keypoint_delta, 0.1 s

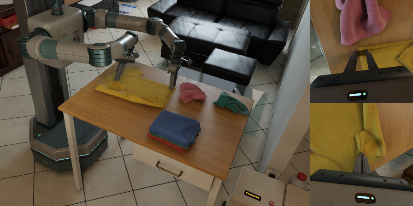R -156 934 1401, -28 94 -19, -78 -34 -52, 2. L 178 954 1389, 0 100 -1, -38 -1 -92, 32. Base. Camera 1728, 5 62 78, 100 -7 0

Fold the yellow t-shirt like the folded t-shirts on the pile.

R500500500497498498504501502 L499489500503500504499499496
